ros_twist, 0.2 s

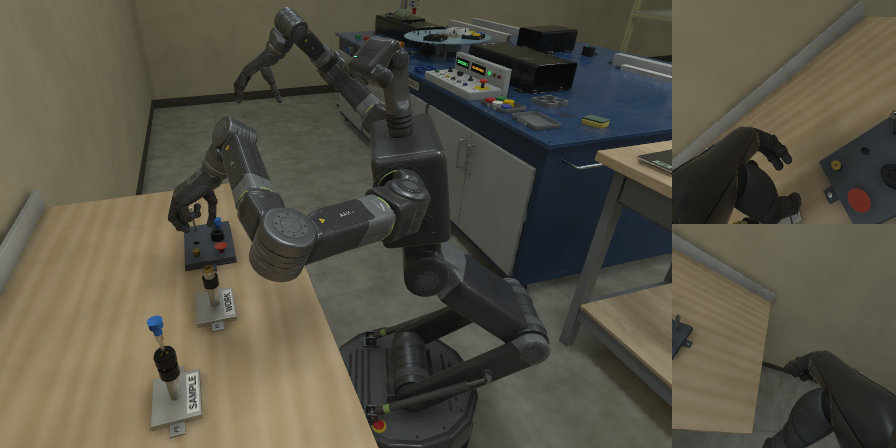R 451 -222 1153, 0 0 -100, 100 0 0, 96, tips 15 -12 123, 21 106 124, 4 106 125, -13 107 122, -28 104 102. L 512 229 1000, 0 0 -100, -93 -36 0, 36, tips 15 -21 124, 24 -72 125, 6 -72 125, -10 -41 63, -22 -40 57. Camera 147 1084 1525, 5 -85 -52, -100 -6 -1

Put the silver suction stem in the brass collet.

right_twist: {linear: {x: -0.002, y: -0.001, z: 0.001}, angular: {x: 0.00, y: 0.00, z: 0.00}}
right_gripper: {position: 0.096}
right_thumb: {thumb_x: 0.000, thumb_y: 0.000, thumb_z: 0.000}
right_index: {index_x: 0.000, index_y: 0.000, index_z: 0.000}
right_middle: {middle_x: 0.000, middle_y: 0.000, middle_z: 0.000}
right_ring: {ring_x: 0.000, ring_y: 0.000, ring_z: 0.000}
right_little: {little_x: 0.000, little_y: 0.000, little_z: 0.000}
left_twist: {linear: {x: 0.093, y: -0.209, z: -0.003}, angular: {x: 0.01, y: 0.02, z: -0.02}}
left_gripper: {position: 0.031}
left_thumb: {thumb_x: 0.000, thumb_y: -0.017, thumb_z: 0.000}
left_index: {index_x: 0.000, index_y: 0.005, index_z: 0.000}
left_middle: {middle_x: 0.000, middle_y: 0.005, middle_z: 0.000}
left_ring: {ring_x: 0.000, ring_y: 0.002, ring_z: 0.009}
left_little: {little_x: 0.004, little_y: 0.005, little_z: 0.011}
